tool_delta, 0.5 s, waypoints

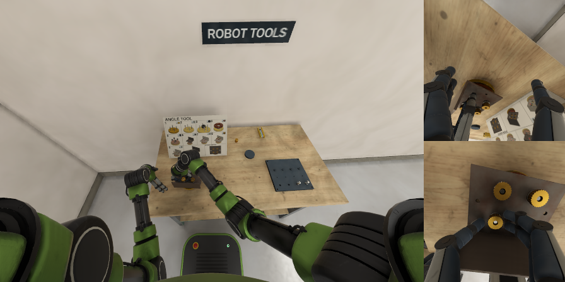R -173 814 348, 0 100 0, 97 0 24, 32, tips 0 -25 145, 12 24 146, -12 24 147. L -305 790 339, 22 97 13, -50 0 86, 126, tips 0 75 145, 12 -74 147, -12 -74 147. Base. Head 0 52. Camera 887, 0 79 62, 100 0 0

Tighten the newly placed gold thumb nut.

R499500499500500482499t500501500i500500500m500500500 L500500500 B500500500 E500500
